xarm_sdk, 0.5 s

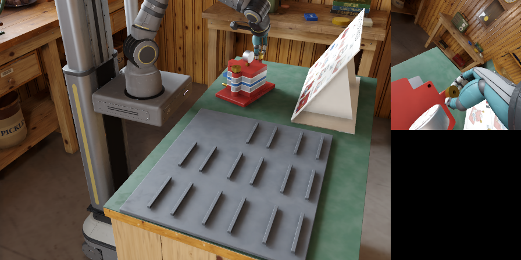R 437 171 125, 0 0 -100, 5 100 0, 25, tips 13 21 104, 18 58 105, 3 58 105. Base. Camera 728 -1112 657, -32 77 -55, 92 38 -1
arm.set_servo_cartesian([437.1, 171.1, 125.3, -179.8, 0.0, 176.9])
arm.set_gripper_position(261)
arm.move_thumb(12.5, 20.8, 104.3)
arm.move_index(18.1, 57.9, 104.8)
arm.move_middle(3.3, 58.4, 104.6)
base.move(0.0, 0.0, 0.0)

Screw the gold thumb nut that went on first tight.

arm.set_servo_cartesian([436.7, 171.9, 125.7, -179.7, 0.0, 140.8])
arm.set_gripper_position(98)
arm.move_thumb(14.5, 33.8, 101.3)
arm.move_index(17.5, 50.4, 102.8)
arm.move_middle(3.3, 55.7, 103.6)
